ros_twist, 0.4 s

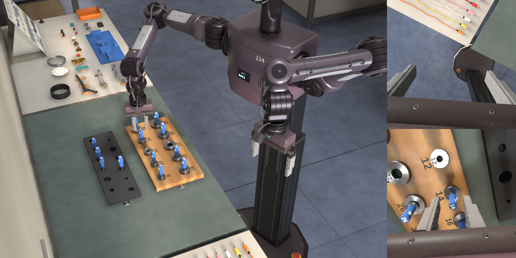R 357 -391 97, 0 0 -100, 82 -57 0, 36. L 430 321 400, 0 0 -100, 0 -100 0, 110. Base. Camera 1320 921 1350, -55 -56 -62, -71 70 -1

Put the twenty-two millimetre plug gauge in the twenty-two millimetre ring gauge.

right_twist: {linear: {x: 0.219, y: -0.058, z: 0.002}, angular: {x: 0.02, y: -0.01, z: 0.00}}
right_gripper: {position: 0.036}
left_twist: {linear: {x: -0.003, y: 0.000, z: 0.001}, angular: {x: 0.00, y: 0.00, z: 0.00}}
left_gripper: {position: 0.110}
cmd_vel: {linear: {x: 0.000, y: 0.000}, angular: {z: 0.000}}
